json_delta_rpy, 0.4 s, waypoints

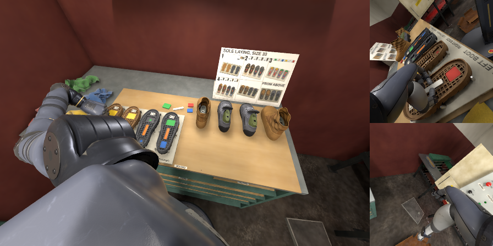R 422 -421 364, 0 0 -100, 91 -42 0, 96, tips 15 -12 123, 21 106 124, 4 106 125, -13 107 122, -28 104 102. L 120 671 53, 12 3 -99, -51 86 -4, 3, tips 18 -33 107, 18 -57 108, 6 -44 63, -10 -43 56, -22 -42 51. Base. Head 45 53. Camera 102 52 643, 42 42 -80, 70 -71 0

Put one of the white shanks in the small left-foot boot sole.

{"right": {"thumb": {"thumb_x": 0.0, "thumb_y": 0.1, "thumb_z": 0.0}}, "left": {"position": {"x": -1.5, "y": -1.9, "z": -1.4}, "rotation": {"roll": 0.0, "pitch": 0.1, "yaw": 0.0}, "grip": 0.00, "thumb": {"thumb_x": 0.4, "thumb_y": -8.1, "thumb_z": -4.3}, "index": {"index_x": 1.4, "index_y": 8.9, "index_z": -4.9}, "middle": {"middle_x": 0.0, "middle_y": 0.0, "middle_z": -0.1}, "ring": {"ring_x": -0.1, "ring_y": -0.1, "ring_z": -0.3}, "little": {"little_x": 0.3, "little_y": 0.0, "little_z": 0.1}}}
